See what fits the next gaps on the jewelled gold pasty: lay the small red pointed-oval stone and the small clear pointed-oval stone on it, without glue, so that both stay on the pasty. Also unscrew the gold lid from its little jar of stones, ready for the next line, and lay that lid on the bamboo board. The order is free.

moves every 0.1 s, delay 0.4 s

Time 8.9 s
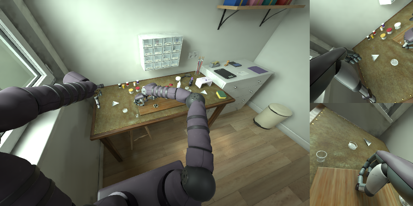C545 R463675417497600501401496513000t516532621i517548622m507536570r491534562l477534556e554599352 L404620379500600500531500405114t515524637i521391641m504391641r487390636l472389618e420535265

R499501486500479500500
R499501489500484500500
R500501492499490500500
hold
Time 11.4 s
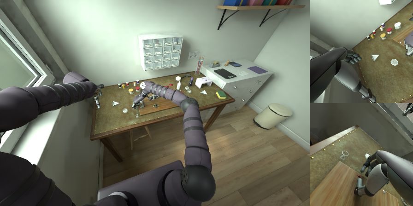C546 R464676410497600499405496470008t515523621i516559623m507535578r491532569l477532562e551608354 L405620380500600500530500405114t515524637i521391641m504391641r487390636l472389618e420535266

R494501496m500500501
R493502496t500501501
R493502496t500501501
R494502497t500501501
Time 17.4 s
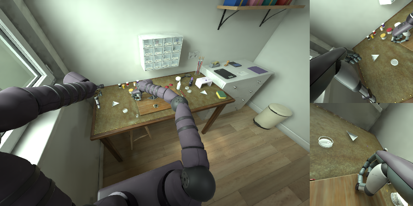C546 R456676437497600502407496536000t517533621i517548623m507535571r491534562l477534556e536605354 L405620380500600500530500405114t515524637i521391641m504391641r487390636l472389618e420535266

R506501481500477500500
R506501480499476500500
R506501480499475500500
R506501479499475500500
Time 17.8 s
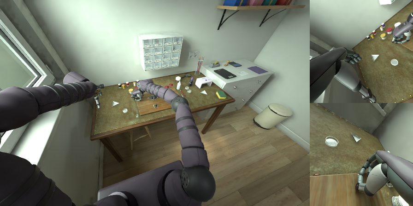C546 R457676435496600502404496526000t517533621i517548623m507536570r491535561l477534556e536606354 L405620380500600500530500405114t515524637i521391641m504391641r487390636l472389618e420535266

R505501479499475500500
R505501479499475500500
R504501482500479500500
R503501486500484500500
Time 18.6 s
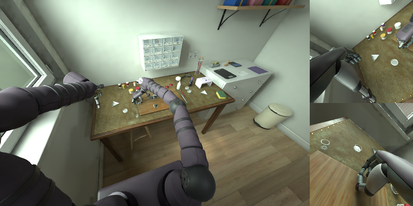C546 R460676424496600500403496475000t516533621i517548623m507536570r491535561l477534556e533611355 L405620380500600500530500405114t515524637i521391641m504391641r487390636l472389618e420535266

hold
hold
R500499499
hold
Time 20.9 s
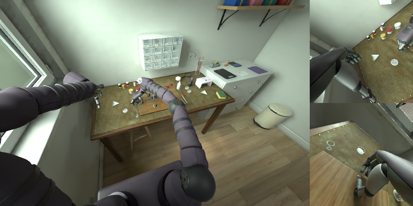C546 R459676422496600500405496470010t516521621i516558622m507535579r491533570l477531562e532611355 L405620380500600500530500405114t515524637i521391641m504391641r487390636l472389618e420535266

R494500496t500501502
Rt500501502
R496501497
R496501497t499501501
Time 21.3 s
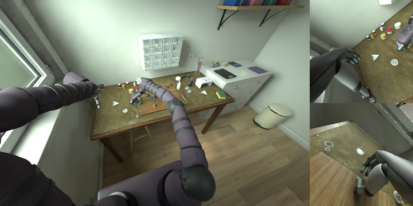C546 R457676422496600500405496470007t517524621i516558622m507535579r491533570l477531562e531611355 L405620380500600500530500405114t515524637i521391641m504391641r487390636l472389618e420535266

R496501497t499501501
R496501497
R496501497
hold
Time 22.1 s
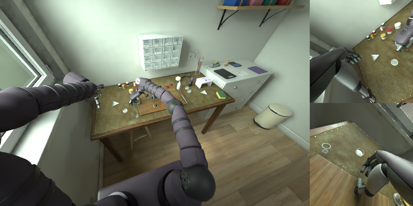C546 R455676421496600500405496470007t515524622i516558622m507535579r491533570l477531562e530611355 L405620380500600500530500405114t515524637i521391641m504391641r487390636l472389618e420535266

R500495498500502500500t500496502i499504500
R500490498500507499500t498489502i499510500
R500488498502518498500t498489502
R500490498504530497500t499493499
R501494497505538497500t501500498e542459495
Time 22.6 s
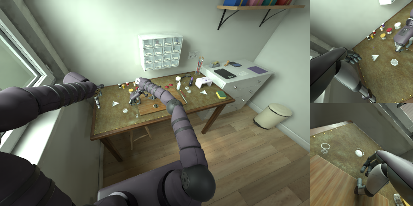C546 R455676421496600500405496470007t516524622i516558622m507535579r491533570l477531562e529611355 L405620380500600500530500405114t515524637i521391641m504391641r487390636l472389618e420535266

R501498496505541498500
R501501496505542498500
R500501496505541498500
R500501496505539498500
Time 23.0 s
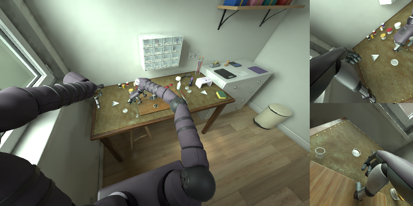C546 R455673421500600503400500491023t514513623i515568623m507535579r491533570l477531562e540602354 L405620380500600500530500405114t515524637i521391641m504391641r487390636l472389618e420535266

R501500498505537498500
R501499499505535498500e449449472
R501498499505534498500
R501497500505534498500
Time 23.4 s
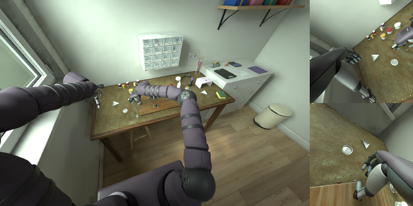C545 R453673420506600507406503535021t515515622i515568623m507535579r491533570l477531562e539584349 L404620379500600500531500405114t515524637i521391641m504391641r487390636l472389618e420535265

R500498500505536498500
R499500500505539497500
R499505500505536497500
R499510500505529497500
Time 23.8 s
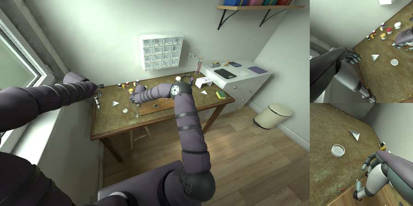C546 R456674420512599508427503568021t515515622i515568623m507535579r491533570l477531562e524569341 L405620380500600500530500405114t515524637i521391641m504391641r487390636l472389618e420535266

R502514500503519498500
R505515501e493512505
R510511502
R513507503
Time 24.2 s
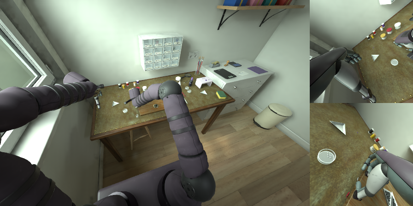C546 R456675420518598506458502591021t515515622i515568623m507535579r491533570l477531562e512568337 L405620380500600500530500405114t515524637i521391641m504391641r487390636l472389618e420535266

R515503504
R518501505
R521502506t498501499i499501500
R523502507t497501499
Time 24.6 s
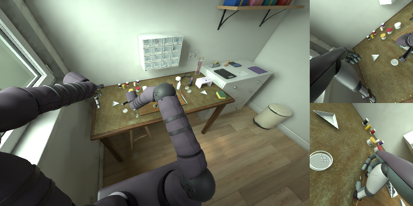C546 R458679421520598506470500595021t515515622i515568623m507535579r491533570l477531562e511571338 L405621380500600500530500405114t515524637i521391641m504391641r487390636l472389618e420535266

R521501506t497501499 L502499499
R520501505 L501499499
R518501505
R514501504t497500500i499501501
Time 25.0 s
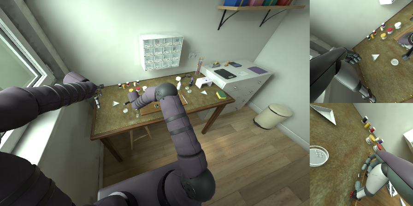C546 R462679422520598506470500595021t517515622i516568622m507535579r491533570l477531562e514570339 L405621380500600500530500405114t515524637i521391641m504391641r487390636l472389618e421535266

hold
R507501502
R506501501
hold
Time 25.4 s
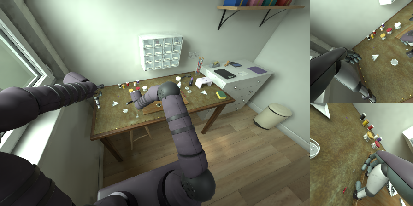C546 R466679424520598506470500595021t516516621i515568622m507535579r491533570l477531562e516569339 L405621380500600500530500405114t515524637i521391641m504391641r487390636l472389618e421535266

hold
hold
hold
R506501501
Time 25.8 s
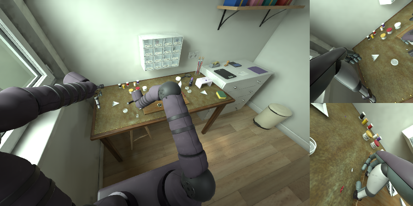C546 R467679424520598506470500595022t516515621i515568623m507535579r491533570l477531562e516569339 L405621380500600500530500405114t515524637i521391641m504391641r487390636l472389618e421535266

R508501502i499500500
Rt498501501
R509501502
Rt499501501
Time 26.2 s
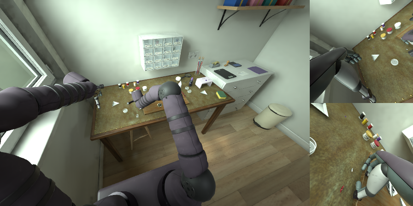C546 R467679424520598506470500595022t516515621i515569623m507535579r491533570l477531562e516569339 L405621380500600500530500405114t515524637i521391641m504391641r487390636l472389618e421535266

R506501501t499501500
R502500500
R498497499
R492489497501502501500
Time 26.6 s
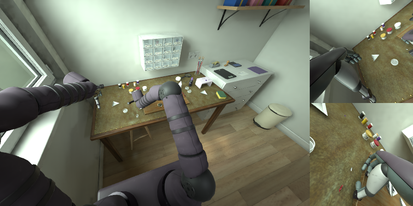C546 R468679424520598506470500595022t516515622i515568623m507535579r491533570l477531562e517569339 L405621380500600500530500405114t515524637i521391641m504391641r487390636l472389618e420535266

R487480495501506502500
R485478494501516504500i500500499 L501499499
R487483494501527506500
R491490495502536507500t500499500
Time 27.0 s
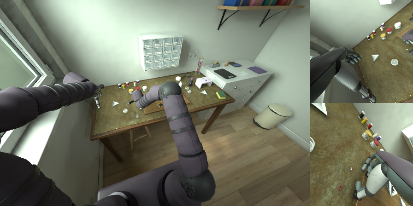C546 R467679424520598506470501596021t515516622i515569623m507535579r491533570l477531562e516569339 L405621380500600500530500405114t515524637i521391641m504391641r487390636l472389618e420535266

R493495495502540507500
R494497495502542507500i500500501
R494497495502542508500
R494498495502542508500
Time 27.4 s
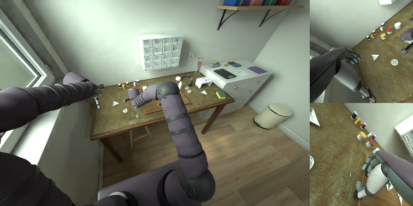C546 R463673423516599503488498599021t515516622i515569622m507535579r491533570l477531562e514568337 L405621380500600500530500405114t515524637i521391641m504391641r487390636l472389618e420535266

R495498495502541508500
R496499495501536506500
R497499496501529505500
R498499497501518503500
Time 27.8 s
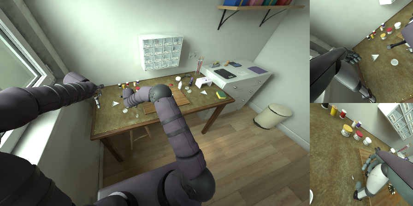C546 R460672421507600500539497592022t515515622i515569623m507535579r491533570l477531562e504572336 L405621380500600500530500405114t515524637i521391641m504391641r487390636l472389618e420535266

hold
R500499498500504500500
hold
hold
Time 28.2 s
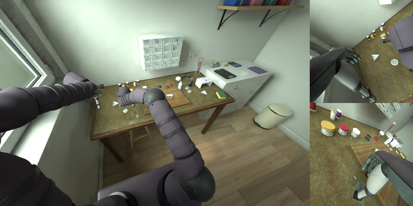C546 R459672420500600500568500574022t515515622i515569623m507535579r491533570l477531562e499577336 L405621380500600500530500405114t515524637i521391641m504391641r487390636l472389618e421535266

hold
R501507500500498500500t501506500i501494500
R501514501500497500500t502512500i502488500
R502518501500496500500i501489500
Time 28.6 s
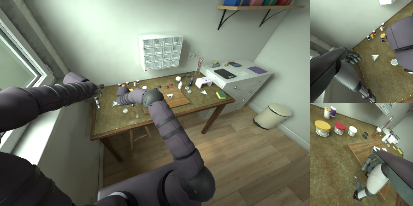C546 R458672420500600500570500571022t515515622i515569623m507535579r491533570l477531562e498578336 L405621380500600500530500405114t515524637i521391641m504391641r487390636l472389618e420535266

R501517501i501495500
R501514500i500498500
R501510500t499496499i500498499
R501506500t499499498i501493497m500500498r500500498l500501499
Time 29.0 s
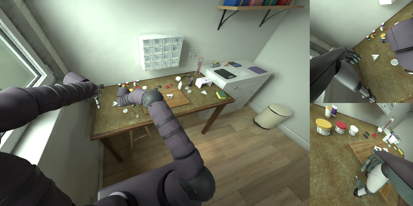C546 R458675420500600500569500572009t516523622i516560623m507535579r491533570l477531562e498578336 L405621380500600500530500405114t515524637i521391641m504391641r487390636l472389618e420535266

Rt500499499i500498499m500500501r500499500l500500501
Rt501506498i501495497m500500499r500500498l500500499
Rt500502501i499503501m500500502r500500501l500500501
Rt500501501
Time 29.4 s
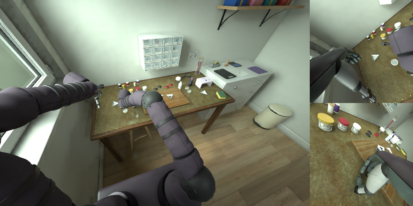C546 R459680421500600500568500574005t516525621i517555622m507535579r491533570l477532562e497581337 L405621380500600500530500405114t515524637i521391641m504391641r487390636l472389618e421535266

hold
Rt500504501i500496501
hold
Rt501504500
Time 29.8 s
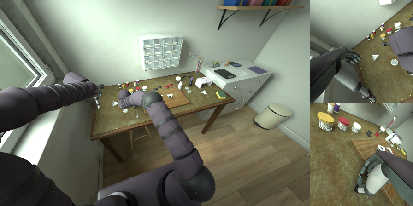C546 R459680421500600500568500574001t516529621i517555622m507535580r491532570l477532563e497581337 L405621380500600500530500405114t515524637i521391641m504391641r487390636l472389618e420535266

Rt501503500i501495500
hold
Ri500495500
Rt500498500i500499500
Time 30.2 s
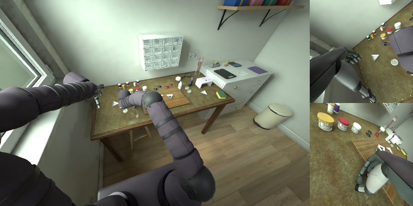C546 R459680421500600500568500574000t516532622i517551623m507535580r491532570l477532563e497581337 L405621380500600500530500405114t515524637i521391641m504391641r487390636l472389618e420535266

Rt500501498i500498498m500500497r500500498l500500498
Rm500500496r500500496l500500497
Rt500503499i500497499m500500496
Rt500502500m500500496r500500496l500501497
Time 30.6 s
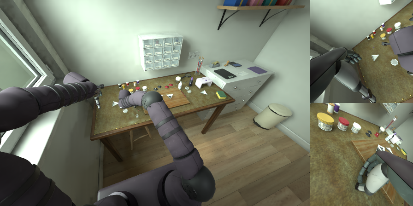C546 R459680421500600500568500574000t517533622i517548623m507535580r491532570l477532563e497581337 L405621380500600500530500405114t515524637i521391641m504391641r487390636l472389618e420535266

Rm500500496r500501496l500501497
Rm499500496l500501497
Rm499501497r500501498l500501497
Rr500501498
